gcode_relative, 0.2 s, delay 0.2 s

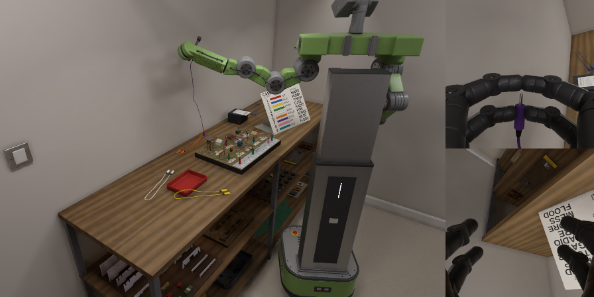R 499 -115 229, 57 10 -82, -17 99 0, 90, tips 18 -53 147, 18 53 147, -18 53 147, -18 -53 147. L 297 790 570, 97 -4 -25, -15 -87 -47, 0, tips 18 7 129, 18 -4 129, -18 -10 129, -18 12 130. Base. Camera -1530 496 921, 88 7 -47, 8 -100 0

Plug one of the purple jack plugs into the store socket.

T1 G91 G1 X0.0 Y0.0 Z0.0 A0.0 B0.0 C0.0 S90.6
T2 G91 G1 X-3.4 Y-2.4 Z42.4 A-0.6 B-5.1 C0.4 S0.0
